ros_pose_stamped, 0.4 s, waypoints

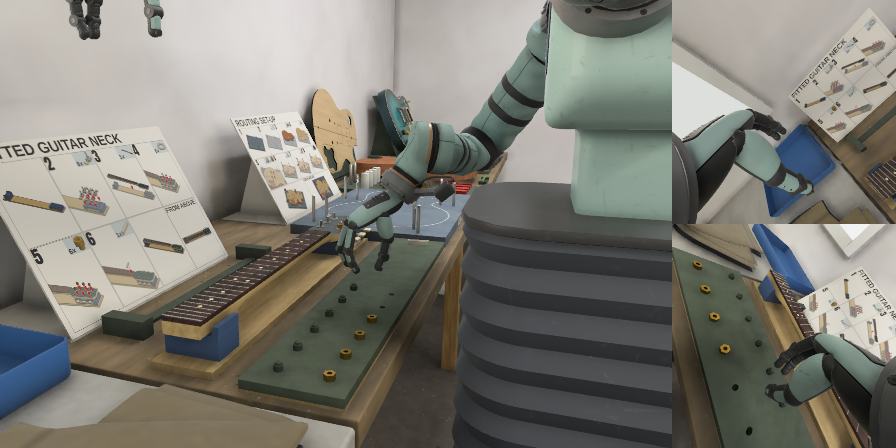R 308 -23 62, 0 -1 -100, 88 48 0, 23, tips 13 21 104, 20 57 105, 5 57 105. L 501 255 389, 0 0 -100, -100 0 0, 70, tips 12 2 105, 18 -80 105, 3 -81 105. Base. Camera 77 774 329, 32 -92 -24, -94 -33 0
right_pose: {position: {x: 0.3084, y: -0.0227, z: 0.0619}, orientation: {x: 0.511, y: 0.860, z: -0.001, w: 0.003}}
right_gripper: {position: 0.0234}
right_thumb: {thumb_x: 0.0128, thumb_y: 0.0211, thumb_z: 0.1042}
right_index: {index_x: 0.0203, index_y: 0.0571, index_z: 0.1050}
right_middle: {middle_x: 0.0052, middle_y: 0.0573, middle_z: 0.1054}
left_pose: {position: {x: 0.5012, y: 0.2549, z: 0.3892}, orientation: {x: -0.706, y: 0.708, z: -0.002, w: 0.001}}
left_gripper: {position: 0.0698}
left_thumb: {thumb_x: 0.0122, thumb_y: 0.0020, thumb_z: 0.1048}
left_index: {index_x: 0.0175, index_y: -0.0802, index_z: 0.1053}
left_middle: {middle_x: 0.0034, middle_y: -0.0806, middle_z: 0.1054}
base: {forward: 0.0000, left: 0.0000, turn_left: 0.000}

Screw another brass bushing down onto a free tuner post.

right_pose: {position: {x: 0.2808, y: 0.0419, z: 0.0440}, orientation: {x: 0.308, y: 0.951, z: 0.001, w: 0.000}}
right_gripper: {position: 0.0236}
right_thumb: {thumb_x: 0.0130, thumb_y: 0.0218, thumb_z: 0.1043}
left_pose: {position: {x: 0.5013, y: 0.2552, z: 0.3890}, orientation: {x: -0.706, y: 0.708, z: -0.002, w: 0.001}}
left_thumb: {thumb_x: 0.0123, thumb_y: 0.0020, thumb_z: 0.1048}
left_index: {index_x: 0.0175, index_y: -0.0803, index_z: 0.1053}
left_middle: {middle_x: 0.0034, middle_y: -0.0808, middle_z: 0.1054}
base: {forward: 0.0001, left: 0.0001, turn_left: 0.000}
